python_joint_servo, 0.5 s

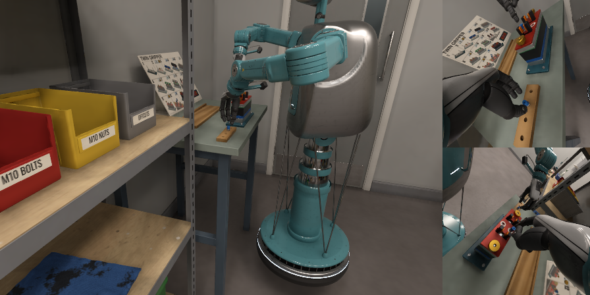R joints 111 44 -100 124 97 -53 -1, 383 -79 997, -1 -12 -99, 16 98 -12, 0, tips 32 78 95, 29 110 121, 6 40 64. L joints 85 73 -93 132 71 -44 8, 395 202 910, 1 0 -100, -58 82 -1, 26, tips 15 -26 124, 24 -68 125, 6 -68 125. Torso joints 284. Base. Camera 297 1230 1210, 11 -92 -37, -99 -13 3
right.servo_j([1.940, 0.763, -1.752, 2.172, 1.694, -0.930, -0.024])
right.gripper.move(0.000)
right.move_thumb(0.032, 0.078, 0.095)
right.move_index(0.029, 0.110, 0.121)
right.move_middle(0.006, 0.040, 0.064)
left.servo_j([1.477, 1.274, -1.615, 2.302, 1.246, -0.765, 0.133])
left.gripper.move(0.026)
left.move_thumb(0.015, -0.026, 0.124)
left.move_index(0.024, -0.068, 0.125)
left.move_middle(0.006, -0.068, 0.125)
torso.move(0.284)
base.move(0.000, 0.000, 0.000)

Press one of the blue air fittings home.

right.servo_j([1.939, 0.764, -1.753, 2.175, 1.691, -0.928, -0.023])
right.move_middle(0.006, 0.039, 0.065)
left.servo_j([1.447, 1.265, -1.627, 2.290, 1.203, -0.741, 0.144])
left.move_thumb(0.015, -0.027, 0.124)
